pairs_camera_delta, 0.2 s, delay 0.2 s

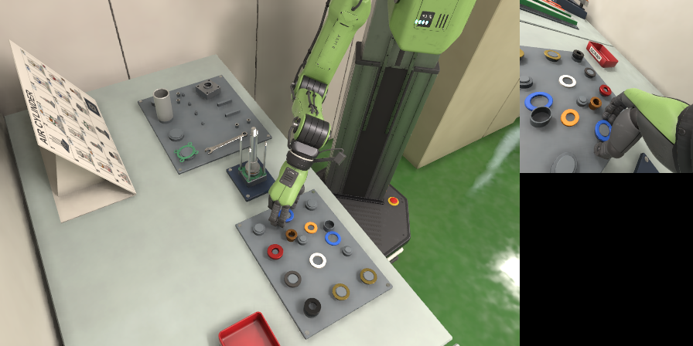R 67 101 1039, -3 64 77, -56 63 -54, 47, tips 15 16 125, 24 78 125, 7 79 126, -10 40 66. Base. Camera 881, 3 -64 -77

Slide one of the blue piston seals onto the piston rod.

position x=+0 y=+1 z=+1 rotation rx=+0.0 ry=+0.0 rz=-0.1 grip=-11 thumb thumb_x=+0 thumb_y=+6 thumb_z=+0 index index_x=+0 index_y=-5 index_z=+0 middle middle_x=-1 middle_y=-5 middle_z=+0 ring ring_x=+0 ring_y=+0 ring_z=-1 | base forward=+0 left=+0 turn_left=+0.0
